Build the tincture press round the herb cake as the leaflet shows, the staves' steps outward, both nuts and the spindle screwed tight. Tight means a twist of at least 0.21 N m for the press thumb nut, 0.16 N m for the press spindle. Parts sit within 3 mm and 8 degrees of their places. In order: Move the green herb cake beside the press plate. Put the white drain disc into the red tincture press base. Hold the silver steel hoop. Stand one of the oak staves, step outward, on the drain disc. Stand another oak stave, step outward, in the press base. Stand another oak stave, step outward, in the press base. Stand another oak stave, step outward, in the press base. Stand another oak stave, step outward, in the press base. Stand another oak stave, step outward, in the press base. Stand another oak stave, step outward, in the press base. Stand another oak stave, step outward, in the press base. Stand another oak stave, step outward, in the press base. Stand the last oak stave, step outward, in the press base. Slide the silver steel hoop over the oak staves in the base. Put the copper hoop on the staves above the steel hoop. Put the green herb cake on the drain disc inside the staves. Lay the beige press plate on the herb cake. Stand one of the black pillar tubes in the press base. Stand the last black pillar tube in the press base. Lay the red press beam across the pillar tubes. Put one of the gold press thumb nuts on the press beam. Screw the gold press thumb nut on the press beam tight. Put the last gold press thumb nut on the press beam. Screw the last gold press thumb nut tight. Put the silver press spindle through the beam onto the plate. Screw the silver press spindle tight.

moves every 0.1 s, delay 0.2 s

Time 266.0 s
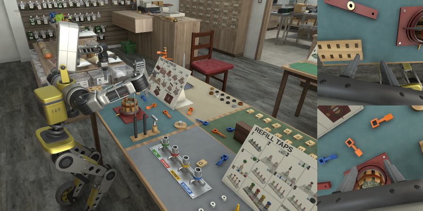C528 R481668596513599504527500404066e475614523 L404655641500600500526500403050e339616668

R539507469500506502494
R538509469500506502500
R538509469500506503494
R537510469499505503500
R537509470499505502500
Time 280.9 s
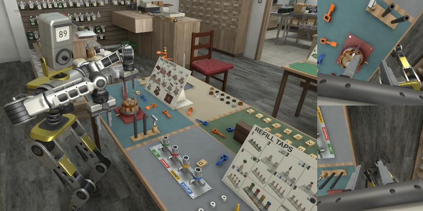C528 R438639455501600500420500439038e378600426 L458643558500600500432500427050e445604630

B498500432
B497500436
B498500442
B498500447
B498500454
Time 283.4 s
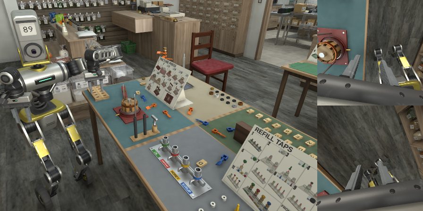C528 R347639471500600500402500479038e278600468 L408643556500600500407500463050e429604622

B497500502
B504500509
B508501520
R501500500 B511501531
B514501541
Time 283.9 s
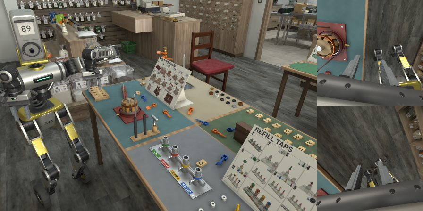C528 R346639474500600500403500477038e274600473 L405643561500600500408500461050e423604628

B517500550
R501500500 B520501558
R501500501 L500500501 B522501566
B525502572
B527502576
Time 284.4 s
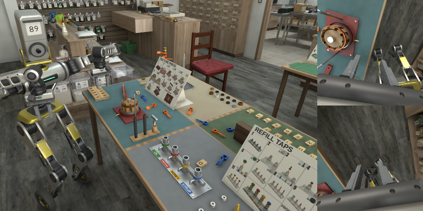C528 R373639477500600500408500460038e300600464 L416643573500600500416500446050e423604641

B528502579
B528502581
L500500501 B528502582
B528502581
B527502578
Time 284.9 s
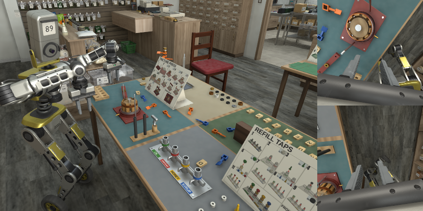C528 R415639493500600500423500436038e348600460 L429643597500600500435500424050e416604664

B525502574
B524502568
B522501562
B519501554
L500500499 B515501545
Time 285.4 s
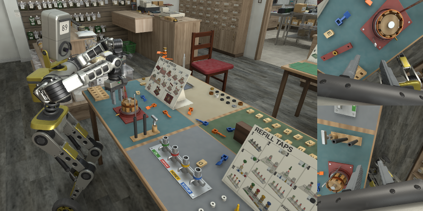C528 R449639519500600500444500417038e394600469 L434643623500600500458500409050e402604684

B512501535
B509500525
R500500499 L500500499 B505500515
R499500498
L500499499
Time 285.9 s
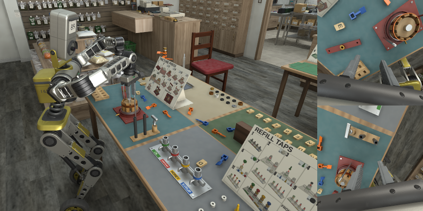C528 R463639535500600500456500410038e418600479 L434643636500600500471500404050e393604693

hold
hold
hold
hold
R502502500500498500500 L500501505500496500500
R504505499500496500500 L499503510500491500500
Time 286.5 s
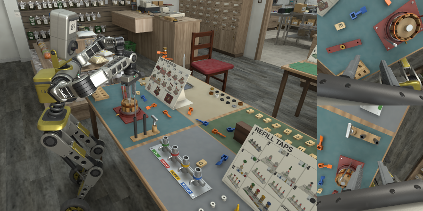C528 R463639535500600500456500410038e419600479 L434643636500600500471500404050e393604693

R506508498500494500500 L498506515500486500500
R508510496500493500500 L497507517500483500500
R509511496500492500500 L497508519500482500500
R508511497500491500500 L498509521500482500500
R508510498500491500500 L498509522500482500500
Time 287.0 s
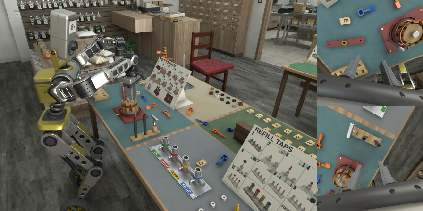C528 R465642534500600500463500407038e420602479 L433645642500600500490500401050e389606696

R509510498500492500500 L498509522500481500500
R510510498500492500500 L499509521500481500500
R511511497500492500500 L499508520500482500500
R510510497500492500500 L498507520500482500500e486503507
R509510497500492500500 L497508520500482500500
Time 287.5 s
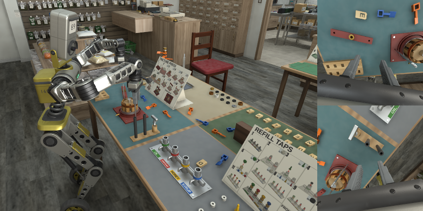C528 R470648533500600500478500402038e422605480 L432650653500600500524500403050e381610702

R508510498500492499500 L497508520500482500500
R509511499500492500500 L498510520501481500500
R509510498500492500500 L499510519501481500500
R509510498500491500500 L499511517500482500504
R509510498500491500500 L499513513500482500500
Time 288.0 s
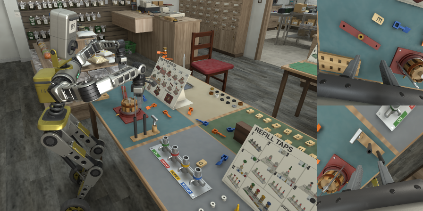C528 R475653531500600500493500400038e424607481 L431654663500600500555500416050e374613705

R509510498500492500500 L499515509500482500500
R507509499500494499500 L500516507500482500500
R504508500500495500500 L499516507500481500500
R502508500500496500500 L499516506500481500500
R501508499 L499516506500482500500
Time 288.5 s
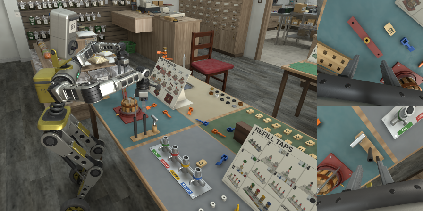C528 R479658531500600500508500400038e426609482 L430661670500600500579500439054e370617707

R501508499500499500500 L500516506500482500500
R500508499500498500500 L500516506500482500500
R500508500 L501516506500482500500
R499507500500498500500 L500517506500482500504
R500507501 L500517506500481499500
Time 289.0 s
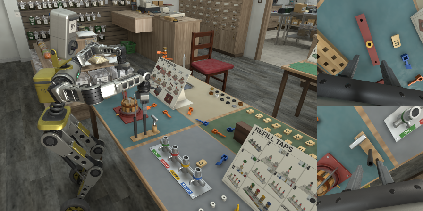C528 R480663530500600500513500401038e427611482 L430670673500600500595500470054e367620708

R500506501 L500518506500482499500
R500506500 L500518504500483500500e498501500
R499506500e499500500 L500519504500484500500
R499507500 L500521503500487500500
R500505500 L500524503500490500503
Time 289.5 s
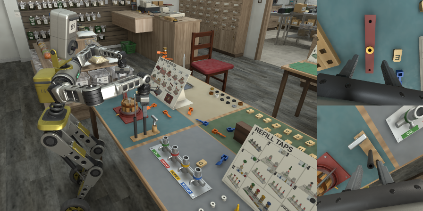C528 R480666531500600500514500401038e427613482 L430679676500600500600500503058e366622709

R500505499 L501521501500493500500
R500503499 L501515500500495500495
L500508500
hold
hold
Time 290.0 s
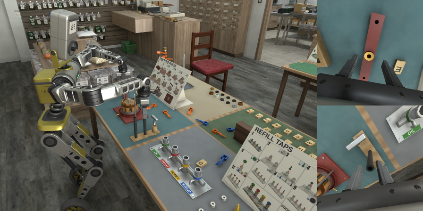C528 R480669530500600500514500401038e426613482 L430690677500600500598500520056e366624709

hold
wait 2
R501504500500500500503
R501508500500500500493
R501512500500500500492
R501513500
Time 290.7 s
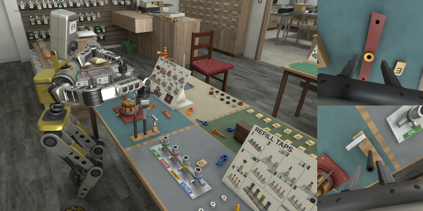C528 R480670530500600500514500401041e427613482 L430690677500600500598500521056e366625709

R501512500500500500497
R500510500500500500495
R499507500
R499505500
hold
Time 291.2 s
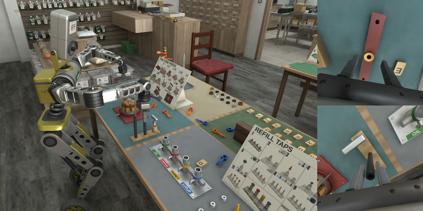C528 R480676530500600500514500401028e427616482 L430690677500600500598500521056e366625709

hold
hold
R500500500500500500494
hold
R500500500500500500494
hold
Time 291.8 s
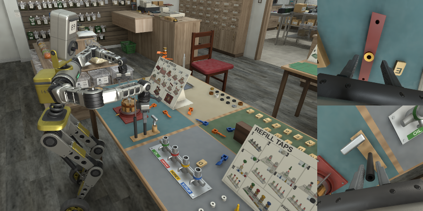C528 R480677530500600500514500401024e427616482 L430690677500600500598500521056e366625709

R500500500500500500494
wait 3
R500500500500500500494
hold
hold
R500497500
R500495500
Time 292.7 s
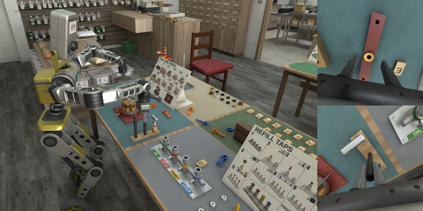C528 R480677530500600500514500401016e427616482 L430690677500600500598500521056e366625709

R500493500
R499492500
R500490500
R500488501
R500485501
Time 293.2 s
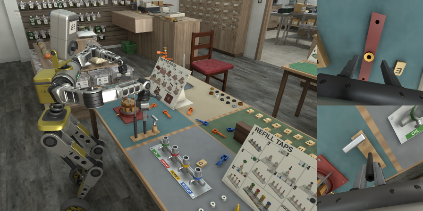C528 R480674530500600500514500401016e427616482 L430690677500600500598500521056e366625709

R499482499
R499481499
R500482499
R500486500
R500490500
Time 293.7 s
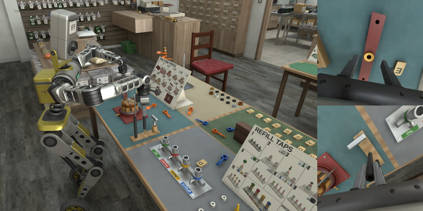C528 R480665530500600500514500401016e426613482 L430690677500600500598500521056e366625709

hold
hold
hold
R498489503
R495477507e499487503
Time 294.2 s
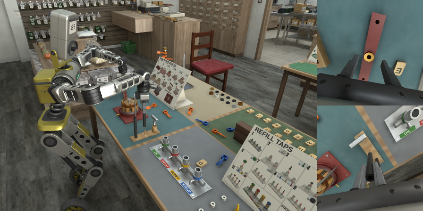C528 R480662530500600500514500401016e426611482 L430690677500600500598500521056e366625709

R491464511
R488458515
R486460522
R484465529500500501500
R482471534
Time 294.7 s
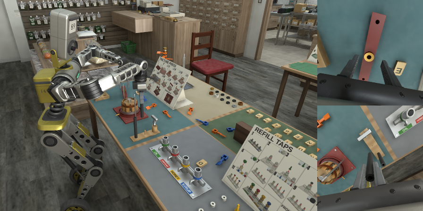C528 R476646536500600500514500401016e426605484 L430691677500600500598500521056e366624709

R481473536e503481521
R480474537
R479474537 L500500500
R479478539
R479483541
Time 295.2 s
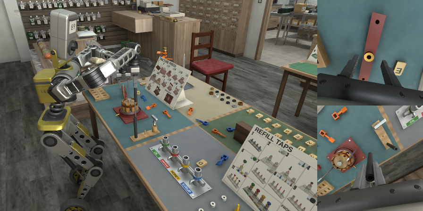C528 R466631554499600500514500401016e428596494 L430691677500600500598500521056e366624709

R479489544e503486531
R478494547
R479499547
R481502547
R483501548e500493540
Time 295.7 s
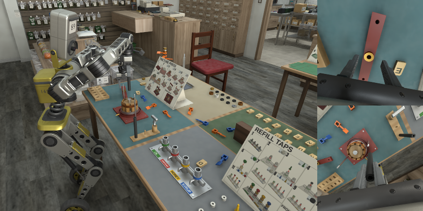C528 R454625577499600500514500401016e429588510 L430691677500600500598500521056e366624709

R483499549
R483497548
R482497546
R484500539
R487503532
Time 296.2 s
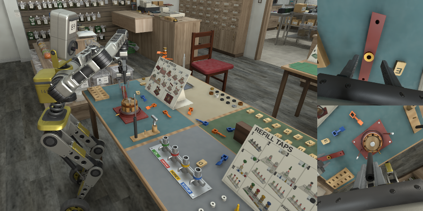C528 R444624602499600500514500401016e429585532 L430691677500600500598500521056e366624709

R491505523
R493507516e496500514
R496508508
R499508502
R501507499
